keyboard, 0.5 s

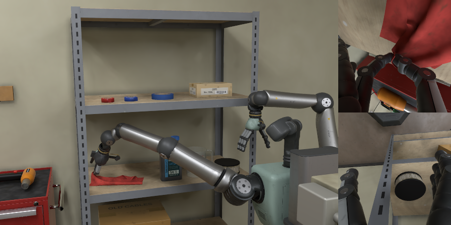R 419 434 1685, 0 100 0, -96 0 -27, 126, tips 0 -75 145, 23 74 147, 0 74 147, -23 74 147. L -390 575 1742, -38 85 36, 14 43 -89, 0, tips 0 4 144, 23 -87 142, 0 -7 149, -23 -78 145. Camera 623, 0 15 99, 100 1 0

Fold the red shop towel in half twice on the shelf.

L> d5 r7 s6 i1 e1 j1
